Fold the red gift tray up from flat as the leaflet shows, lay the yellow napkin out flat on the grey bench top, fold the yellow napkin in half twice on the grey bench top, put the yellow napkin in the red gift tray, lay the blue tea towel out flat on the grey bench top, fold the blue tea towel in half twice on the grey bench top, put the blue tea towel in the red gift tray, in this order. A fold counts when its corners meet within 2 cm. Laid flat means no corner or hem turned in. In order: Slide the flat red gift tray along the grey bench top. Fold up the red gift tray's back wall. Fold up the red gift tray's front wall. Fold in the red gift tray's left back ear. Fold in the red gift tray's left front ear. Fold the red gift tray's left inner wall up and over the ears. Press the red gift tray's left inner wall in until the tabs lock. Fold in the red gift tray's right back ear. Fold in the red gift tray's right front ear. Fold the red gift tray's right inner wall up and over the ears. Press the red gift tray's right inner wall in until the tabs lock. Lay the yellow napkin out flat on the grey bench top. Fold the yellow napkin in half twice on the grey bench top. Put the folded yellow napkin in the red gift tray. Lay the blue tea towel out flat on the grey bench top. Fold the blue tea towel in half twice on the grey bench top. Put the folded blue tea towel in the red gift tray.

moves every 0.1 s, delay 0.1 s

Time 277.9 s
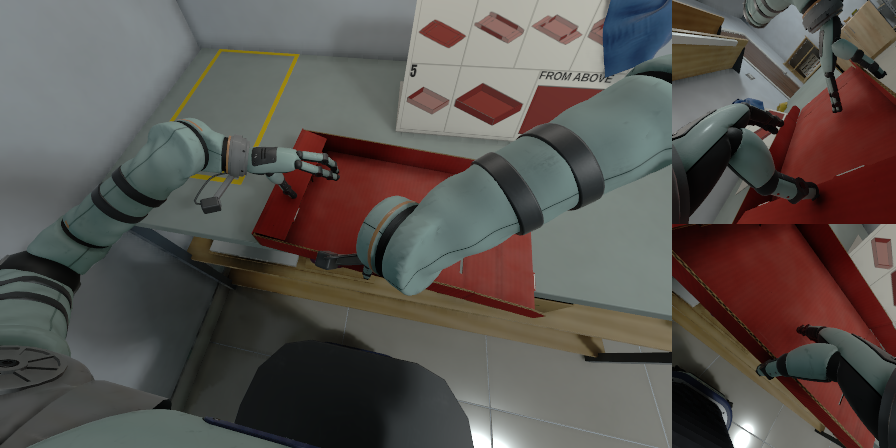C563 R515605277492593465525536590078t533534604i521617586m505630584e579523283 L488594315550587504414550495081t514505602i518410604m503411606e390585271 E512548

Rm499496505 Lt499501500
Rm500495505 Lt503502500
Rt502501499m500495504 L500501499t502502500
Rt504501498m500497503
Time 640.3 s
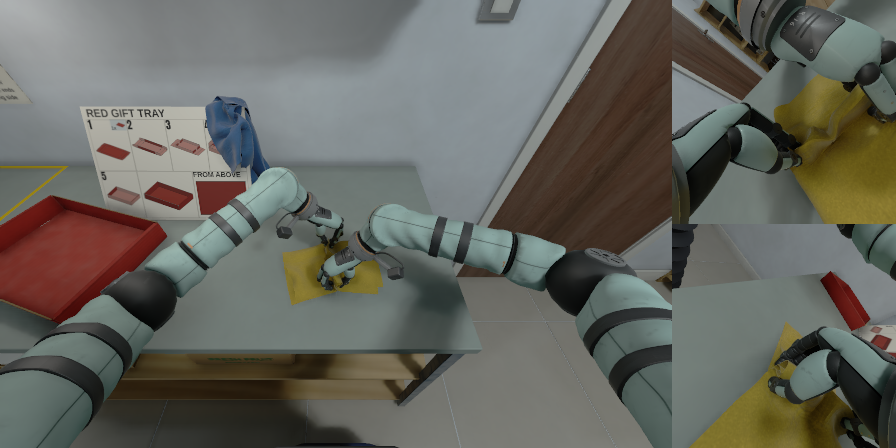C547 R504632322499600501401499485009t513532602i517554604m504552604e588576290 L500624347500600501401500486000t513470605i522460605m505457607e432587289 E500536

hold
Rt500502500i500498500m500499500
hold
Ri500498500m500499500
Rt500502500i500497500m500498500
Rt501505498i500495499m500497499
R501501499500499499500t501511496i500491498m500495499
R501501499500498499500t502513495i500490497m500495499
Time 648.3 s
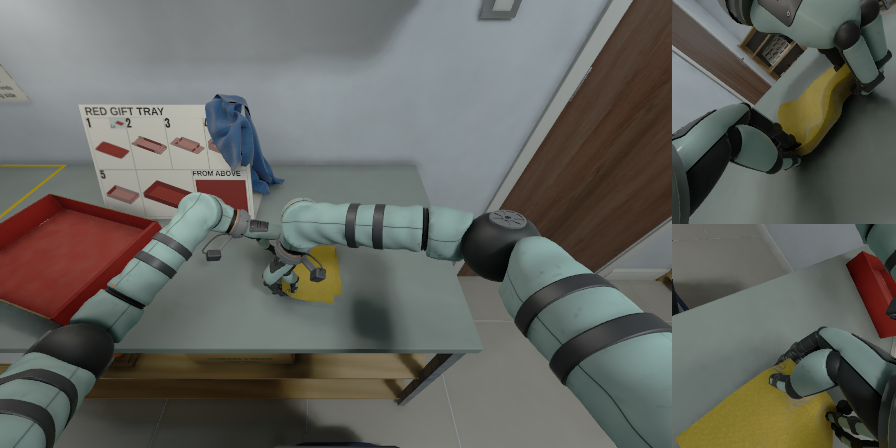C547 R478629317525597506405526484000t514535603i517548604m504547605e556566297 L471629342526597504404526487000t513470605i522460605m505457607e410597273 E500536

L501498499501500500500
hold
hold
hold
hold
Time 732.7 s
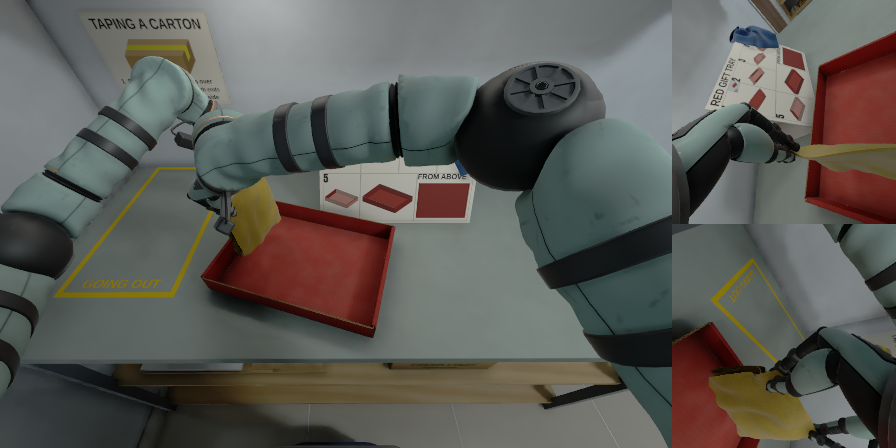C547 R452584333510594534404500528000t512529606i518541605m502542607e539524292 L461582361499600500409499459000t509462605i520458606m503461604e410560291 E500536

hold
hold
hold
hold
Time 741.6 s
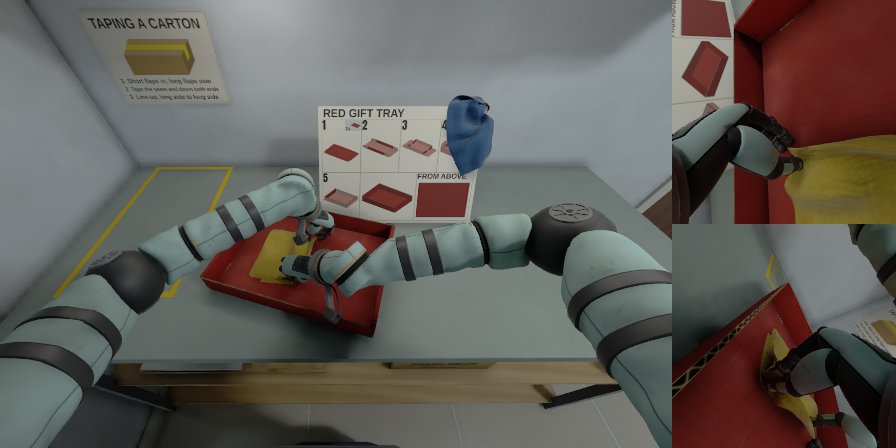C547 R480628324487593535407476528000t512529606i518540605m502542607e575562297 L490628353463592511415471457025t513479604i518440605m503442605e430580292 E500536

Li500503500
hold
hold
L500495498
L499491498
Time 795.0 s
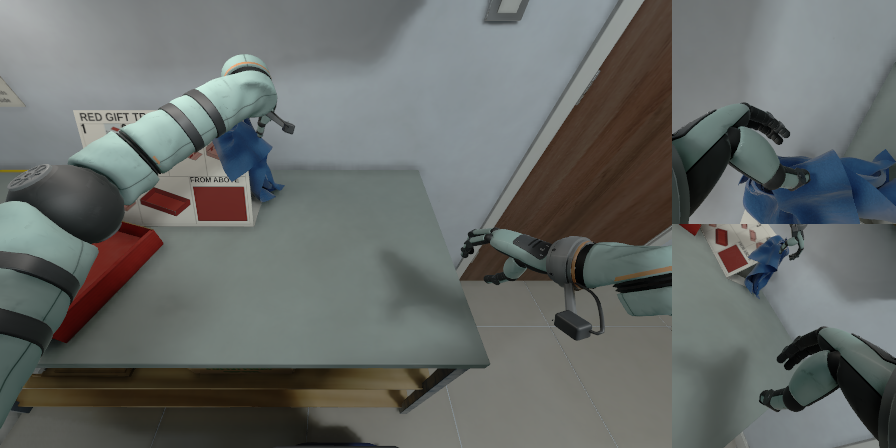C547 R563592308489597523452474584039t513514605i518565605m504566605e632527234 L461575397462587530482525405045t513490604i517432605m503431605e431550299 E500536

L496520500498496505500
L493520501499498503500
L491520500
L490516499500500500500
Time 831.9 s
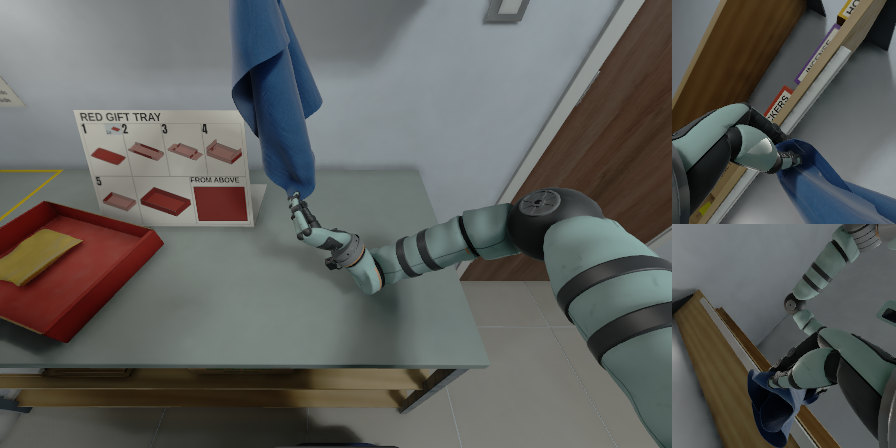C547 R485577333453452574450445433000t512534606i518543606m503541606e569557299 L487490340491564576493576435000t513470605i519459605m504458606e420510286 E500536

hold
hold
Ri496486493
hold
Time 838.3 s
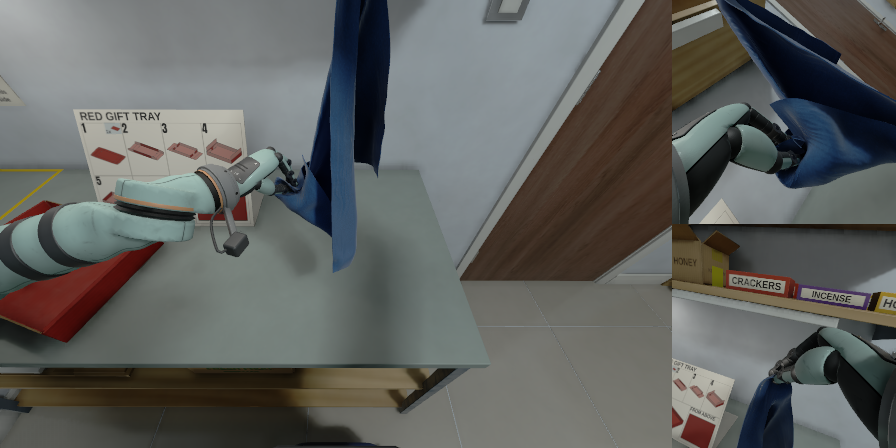C547 R510495334435571528504467594000t510540604i518540605m502541607e598490258 L485568334537577551453563439000t513470605i519459605m504458606e387563273 E500536

hold
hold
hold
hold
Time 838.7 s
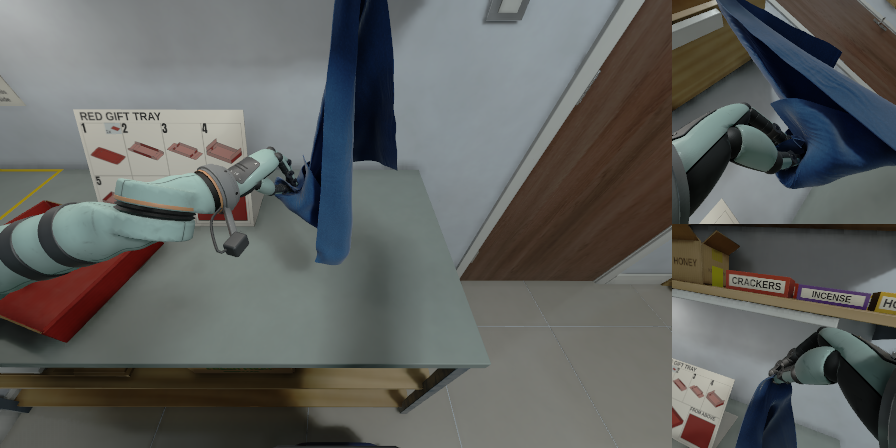C547 R510495334435571528504467594000t510540604i518540605m502541607e598490258 L485568334537577551453563439000t513470605i519459605m504458606e387563273 E500536

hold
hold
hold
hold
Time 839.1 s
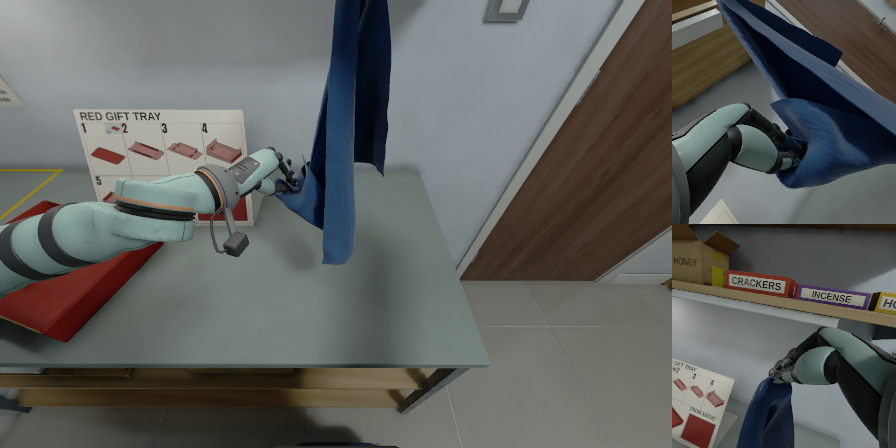C547 R510495334435571528504467594000t510540604i518540605m502541607e598490258 L485568334537577551453563439000t513470605i519459605m504458606e387563273 E500536

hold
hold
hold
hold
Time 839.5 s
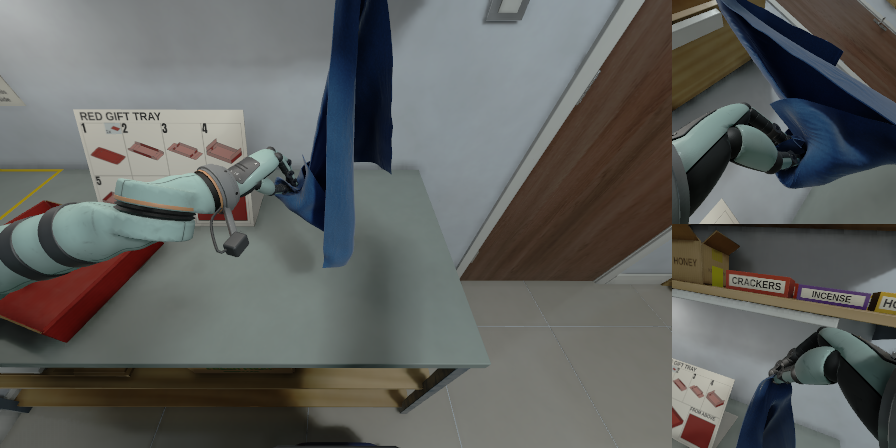C547 R510495334435571528504467594000t510540604i518540605m502541607e598490258 L485568334537577551453563439000t513470605i519459605m504458606e387563273 E500536

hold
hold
Lt502477490i497514493m500508495
Lt501488495i499503498m499499498
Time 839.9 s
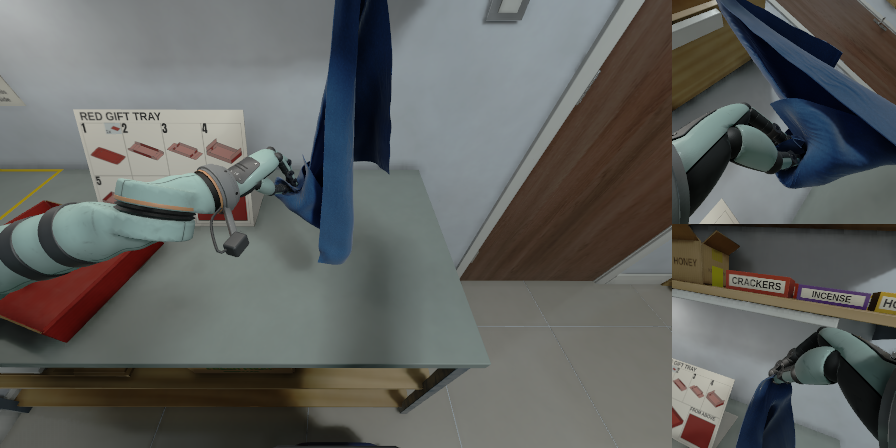C547 R510495334435571528504467594000t510540604i518540605m502541607e598490258 L485568334537577551453563439000t513470605i519459605m504458606e387563273 E500536

Lt500506499i500484502m499488499
Lt500516499i500476501m499478499
Lt500519500i499479500m500480500
Lt500514500i499486498m500486500
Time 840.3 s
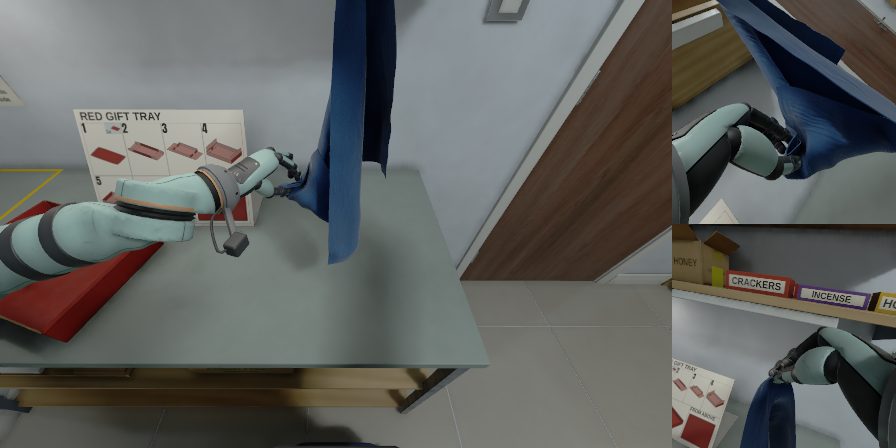C547 R510495334435571528504466594000t510540604i518540605m502541607e598490258 L485568334537577551453563439022t513477604i519443607m503443605e387563273 E500536

Lt500506500i499495499m500495500
R501499498499500500500
hold
hold
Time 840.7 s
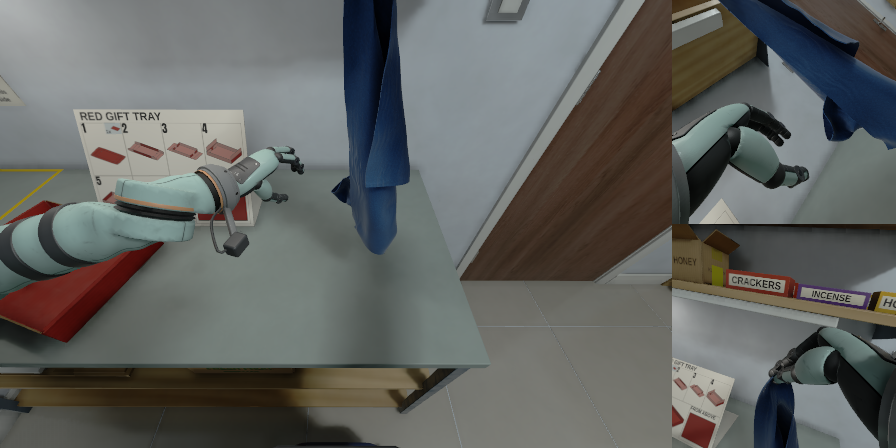C547 R510495334435571527504467594000t510540604i518540605m502541607e598490258 L485568334537577551453563439040t513487604i518434605m503435605e387563273 E500536

hold
hold
L499498498
L495495496
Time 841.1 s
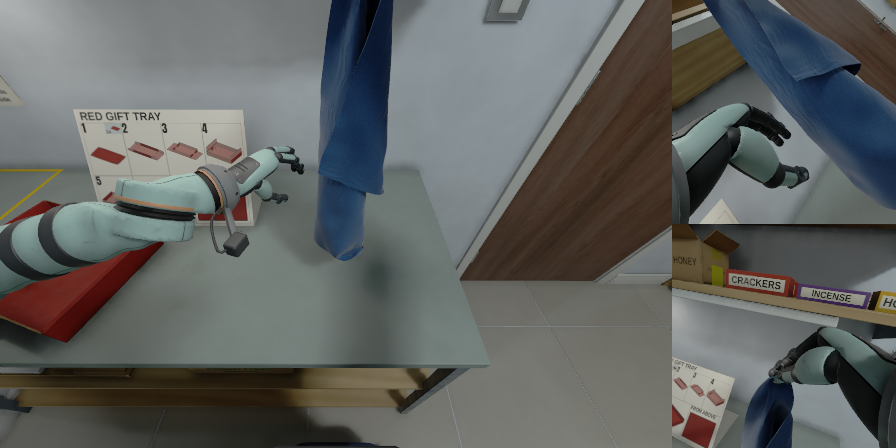C547 R510495334435571527504467594000t510540604i518540605m502541607e598490258 L485568334537577551453563439040t513487604i518434605m503435605e387563273 E500536

L491491493
L487489490
L484490488500501499500
L486497489501503499500e485489480
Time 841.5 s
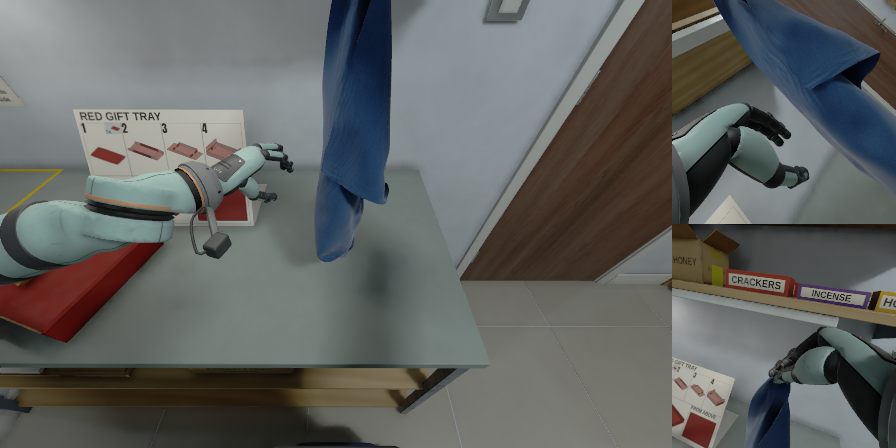C547 R510495334435571527504467594000t510540604i518540605m502541607e598490258 L479565331538577551453564439040t513487604i518434605m503435605e382558267 E500536

Re500503504 L489506490502506498500
L493515492502509497500
L496522493503511497500
L496524493503511497500
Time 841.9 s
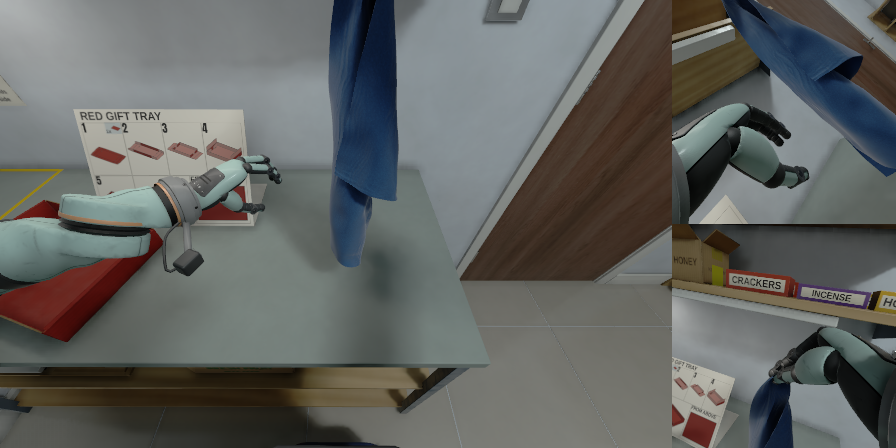C547 R510495334435571527504467594000t510540604i518540605m502541607e598491259 L475571327547574549448568447040t513487604i518434605m503435605e377559259 E500536

L497525491503511497500
L498525490503511497500
L498524490503510497500
L498519493502508497500
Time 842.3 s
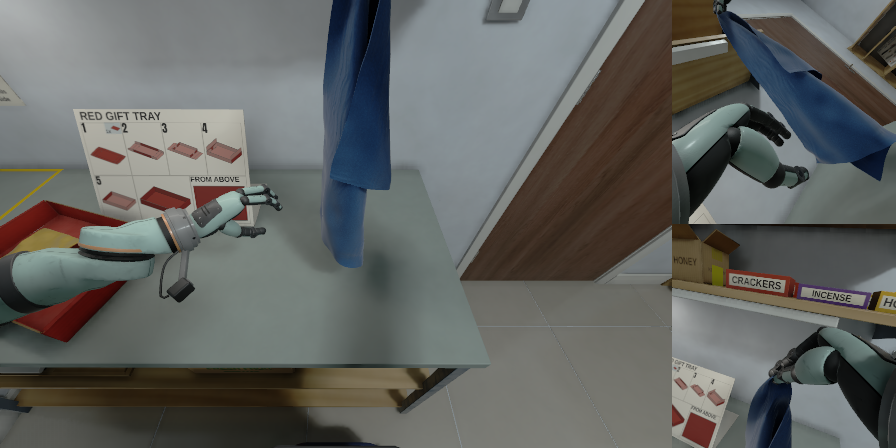C547 R510495334435571527504467594000t510540604i518540605m502541607e598491259 L474582323558569544444572460040t513487604i518434605m503435605e375565253 E500536

L498513496501506498500
hold
hold
hold
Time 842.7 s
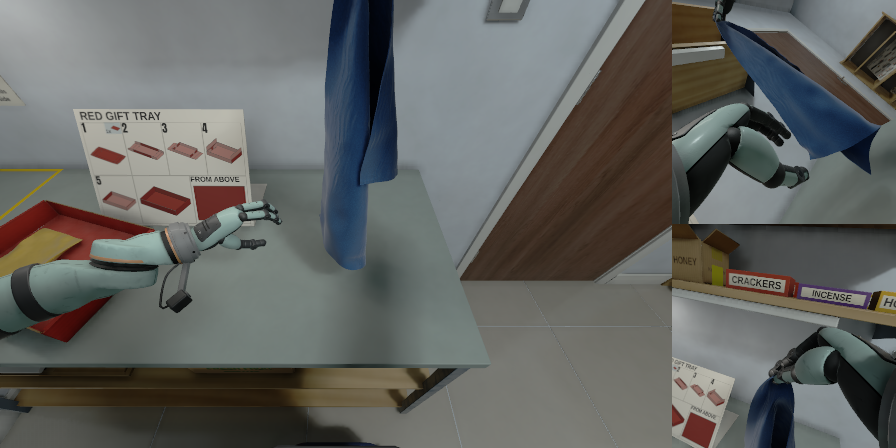C547 R510495334435571527504467594000t510540604i518540605m502541607e598491259 L474586322561567541443574463040t513487604i518434605m503435605e375566252 E500536

hold
hold
hold
L501498499
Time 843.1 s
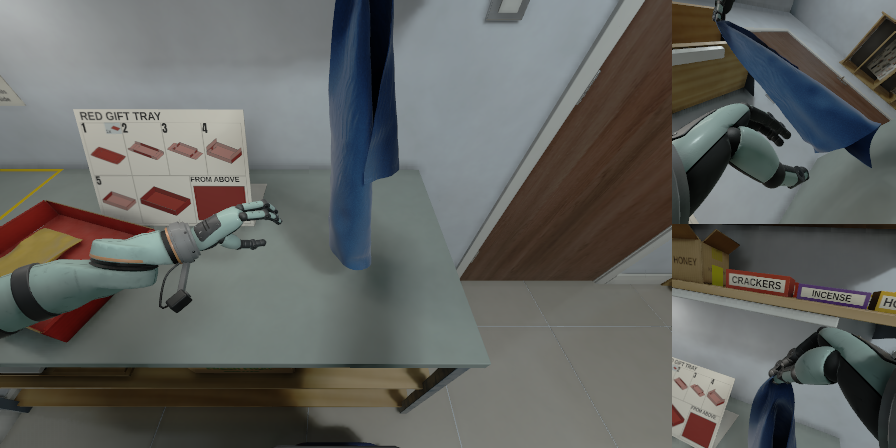C547 R510495334435571527504467594000t510540604i518540605m502541607e598491259 L474586322561568541443574463040t513487604i518434605m503435605e375566253 E500536

hold
hold
hold
hold
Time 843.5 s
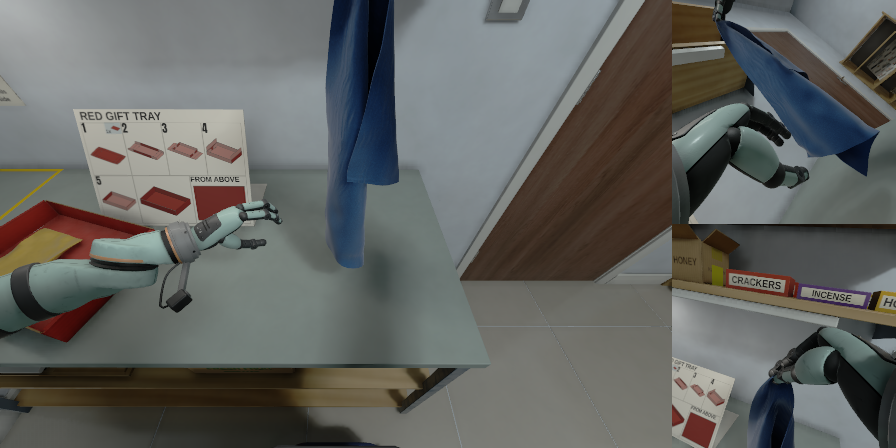C547 R510495334435571527504467594000t510540604i518540605m502541607e598491259 L474586322561568541443574463040t513487604i518434605m503435605e375566253 E500536

hold
hold
hold
hold
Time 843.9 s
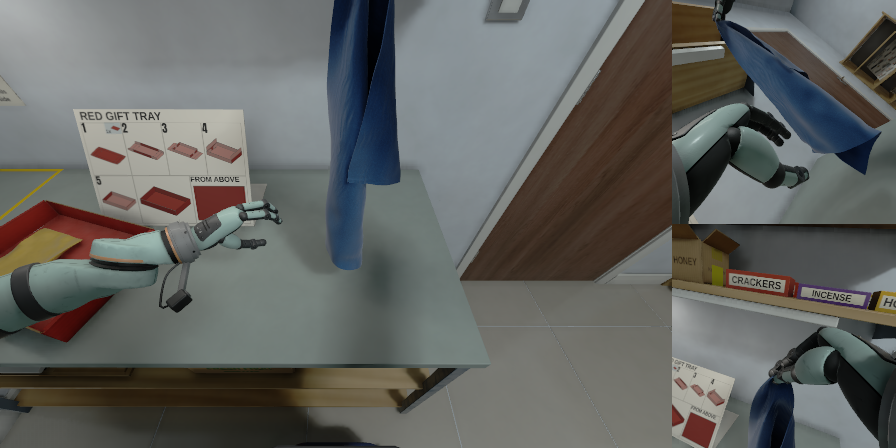C547 R510495334435571527504467594000t510540604i518540605m502541607e598491259 L474586322561568541443574463040t513487604i518434605m503435605e375566253 E500536

hold
hold
hold
hold
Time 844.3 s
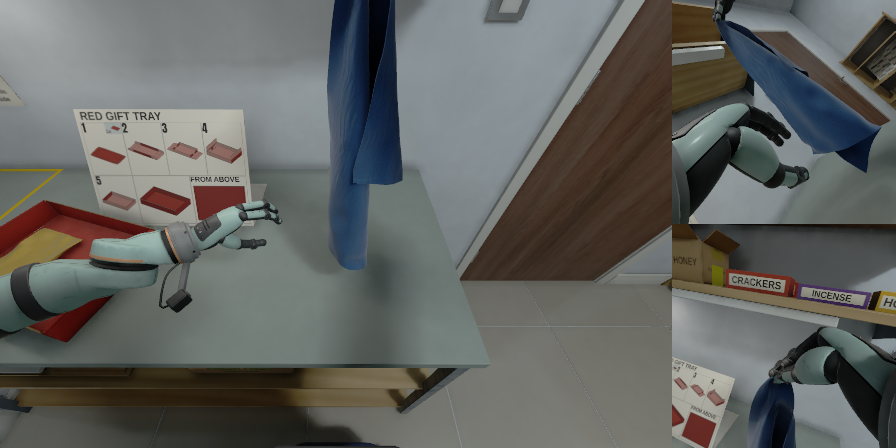C547 R510495334435571527504467594000t510540604i518540605m502541607e598491259 L474586322561568541443574463040t513487604i518434605m503435605e375566253 E500536

hold
hold
hold
hold
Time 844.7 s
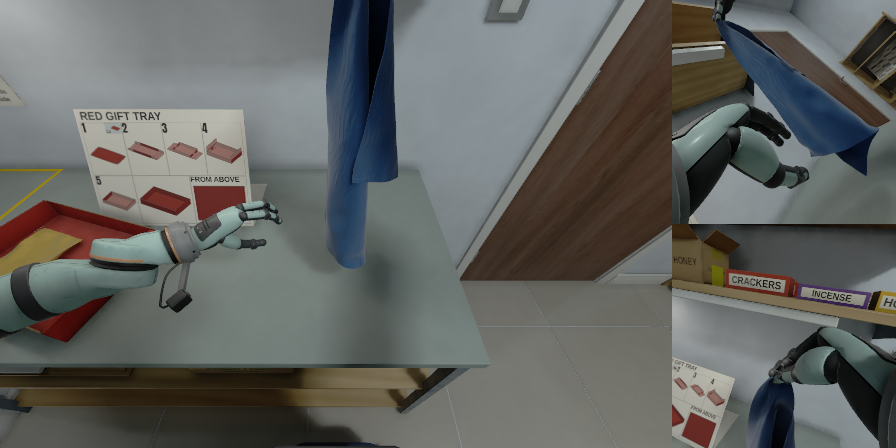C547 R510495334435571527504467594000t510540604i518540605m502541607e598491259 L474586322561568541443574463040t513487604i518434605m503435605e375566253 E500536

hold
R501497498501498500500 L500498498501500499500
R501496498503495500500 L499498498
R502494497504491500500 L498498498502500498500
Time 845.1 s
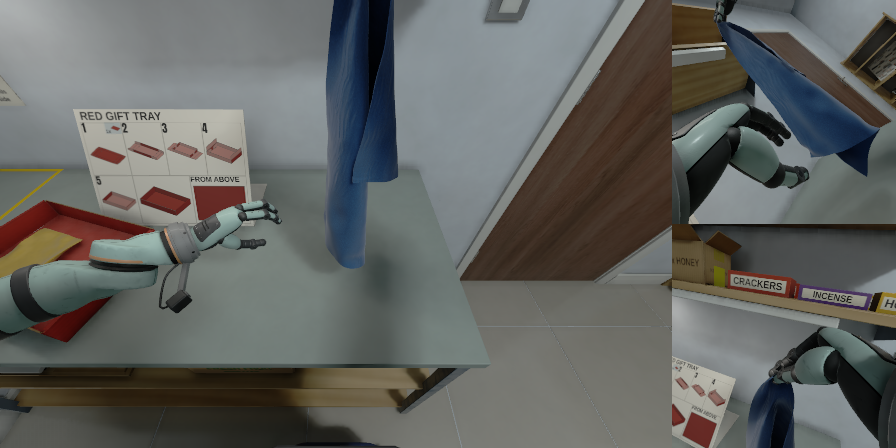C547 R510494334435571527502466594000t510540604i518540605m502541607e599491259 L474585322562567542444574464040t513487604i518434605m503435605e375567252 E500536

R503493497504489499500 L497497498502500497500
R502493497505488499500 L498496497502500497500
R501493496505487500500 L498495497503500497500
R501493496505487500500 L498496497503500496500
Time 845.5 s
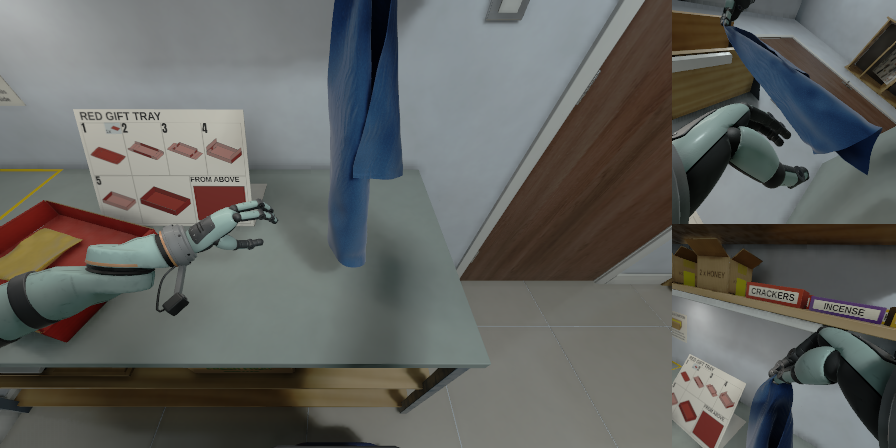C547 R510492332431570519483459590000t510540604i518540605m502541607e602496263 L472584321565562544448578466040t513487604i518434605m503435605e374570249 E500536

R502493496505487499500 L498496497502500496500
R502493496505487499500 L497496497502500497500
R502493497504488500500 L497496497503500497500
R502493497504488500500 L498496497503500497500
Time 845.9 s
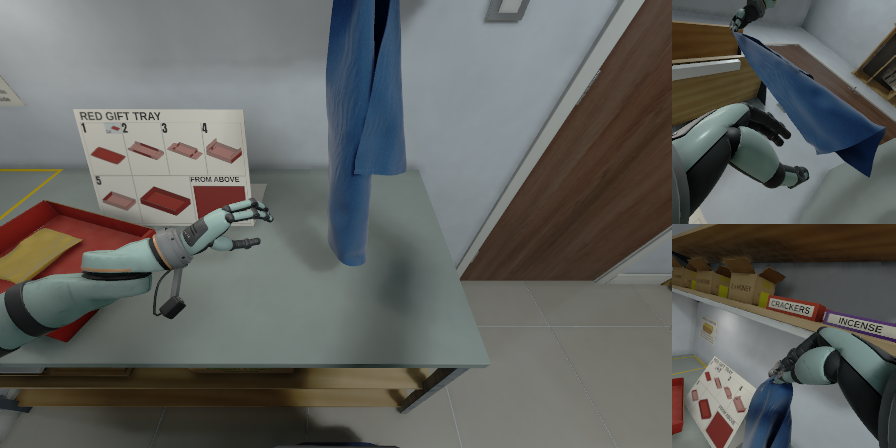C547 R511489331429570511466453582000t510540604i518539605m502541607e604502267 L471583320568557546452582469040t513487604i518434605m503435605e374574246 E500536

R502493496505487499500 L498496497502500497500
R501492496505487499500 L497496497502500496500
R501493496505487499500 L498497497502500496500
R501493496505487500500e493514517 L499497497502500498500
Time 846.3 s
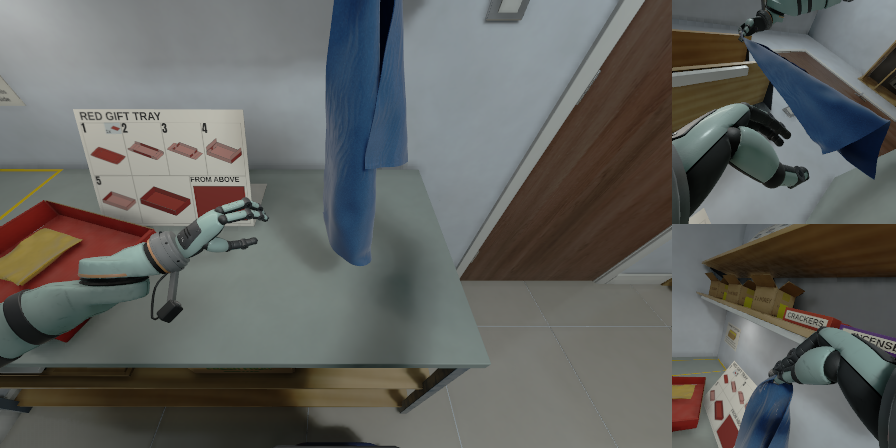C547 R511487329429571502450448570000t509540604i518539605m501542607e602507273 L470582320571552548456585472040t513487604i518434605m503435605e375578243 E500536

R501493497505488500500e491516519 L499497497502501499500
R502493497505488499500
R502494496504487499500e486513518 L500499499500500499500
R501493496504487499500e483514518
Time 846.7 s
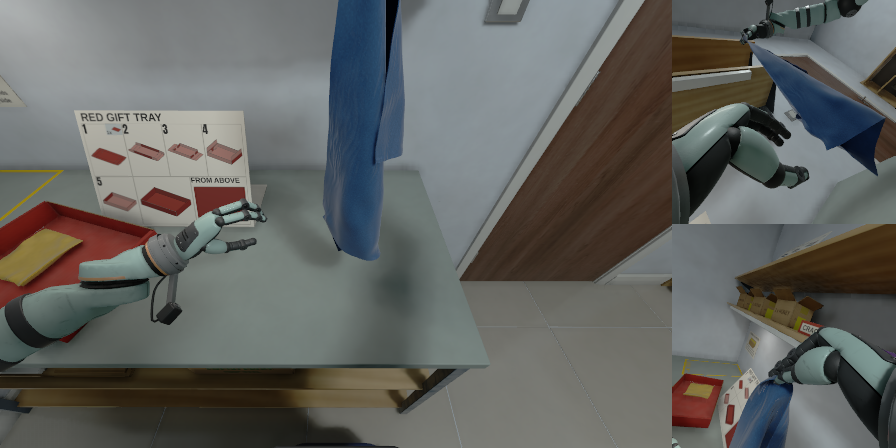C547 R512485328431572494438445555000t509540604i518539604m501542607e598513280 L469582320572550548457586473040t513487604i518434605m503435605e375579243 E500536

R501493496505488499500
R500493496505488499500e480508515
R500492495505487500500
R501493496505487499500e476504512
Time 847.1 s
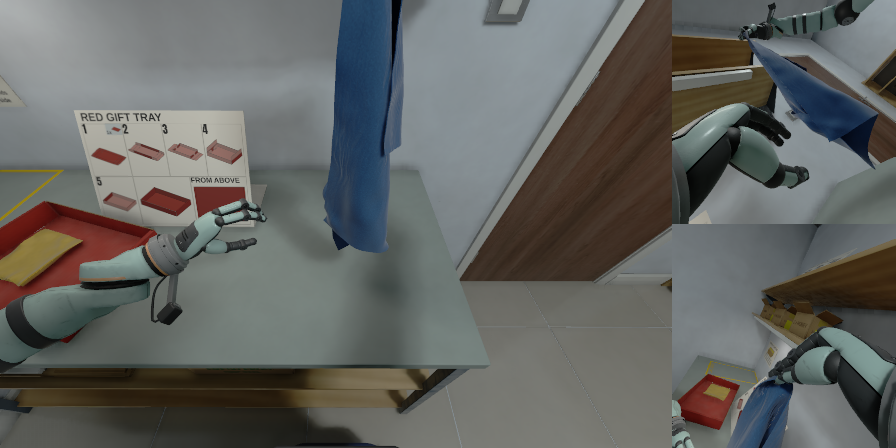C547 R512483327433573486428442538000t509540604i518539604m501542608e590516286 L469582320572550548458586473040t513487604i518434605m503435605e375579243 E500536

R501494496505488499500
R501494496503490499500e478500507
R501495497503493499500
hold
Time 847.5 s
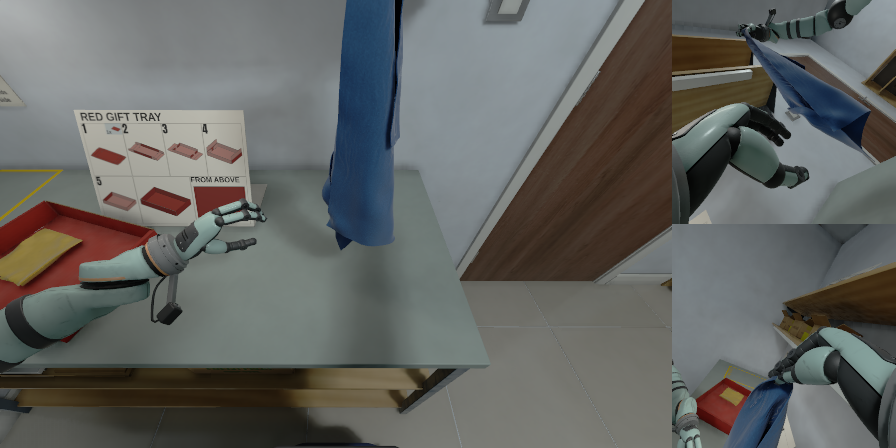C547 R513480325437575481423441524000t508540604i518538604m501543608e582515289 L469581319572550548457586473040t513487604i518434605m503435605e375578242 E500536

hold
hold
hold
R501499498
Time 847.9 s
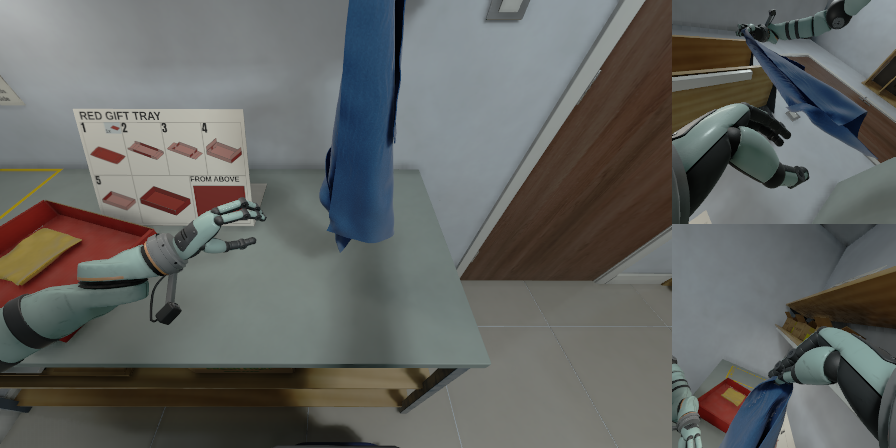C547 R513480325437575481422441523000t508540604i518538604m501543608e581515289 L469581319572550548457586473040t513487604i518434605m503435605e375578243 E500536

hold
hold
hold
hold
hold
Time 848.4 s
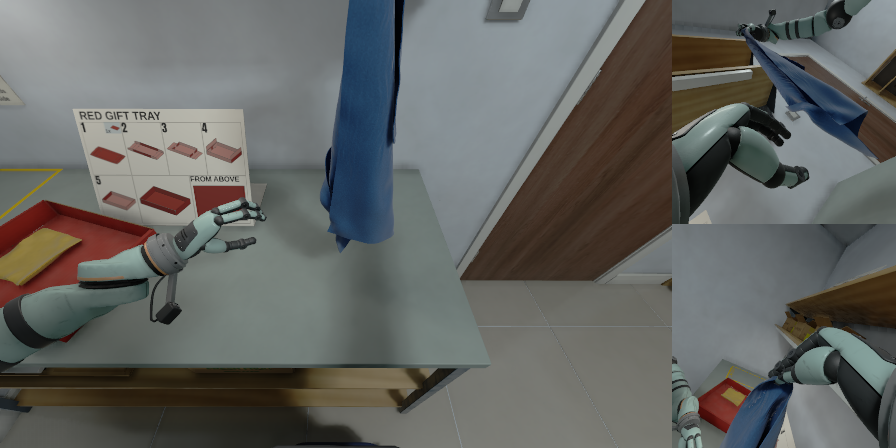C547 R513480325437575481422441523000t508540604i518538604m501543608e582515289 L469581319572550548458586473040t513487604i518434605m503435605e375578242 E500536

R502498498
hold
hold
hold
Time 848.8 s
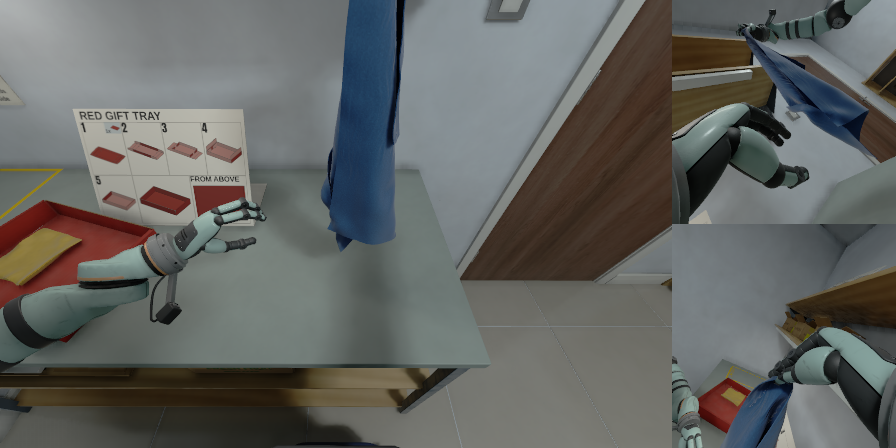C547 R513480325437575481422441523000t508540604i518538604m501543608e582515289 L469581319572550548458586473040t513487604i518434605m503435605e375578243 E500536

R501499498
hold
hold
hold
